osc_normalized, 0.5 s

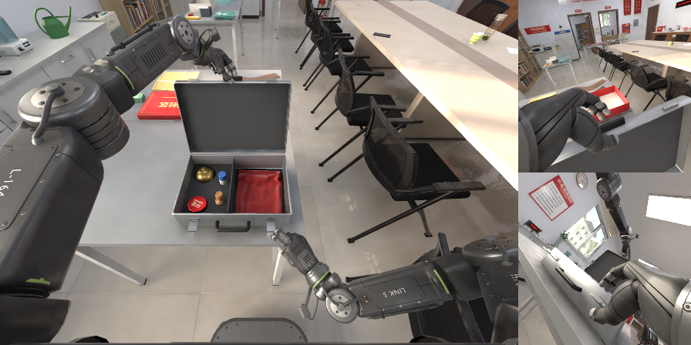R 349 -53 853, 61 50 -62, 48 39 79, 37, tips 13 15 104, 20 64 105, 5 64 105, -8 34 55, -18 33 50. L 763 84 1130, 3 -53 -85, -100 1 -4, 33, tips 13 -16 104, 20 -62 105, 5 -62 105, -8 -34 56, -18 -33 50. Base. Head 0 50. Camera 131 -1 1423, 64 0 -77, 0 -100 0

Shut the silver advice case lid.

[0.000, 0.000, 0.000, 0.000, 0.000, 0.000, 0.10, 0.000, 0.000, 0.000, 0.000, 0.000, 0.000, 0.000, 0.000, 0.000, 0.000, 0.000, 0.000, 0.000, 0.000, 0.000, -0.002, 0.000, -0.006, 0.000, 0.000, 0.000, 0.38, -0.001, -0.032, 0.000, 0.000, 0.032, 0.000, 0.000, 0.032, 0.000, 0.000, 0.000, 0.000, 0.000, 0.000, 0.000, 0.000, 0.000, 0.000, 0.000, 0.000]
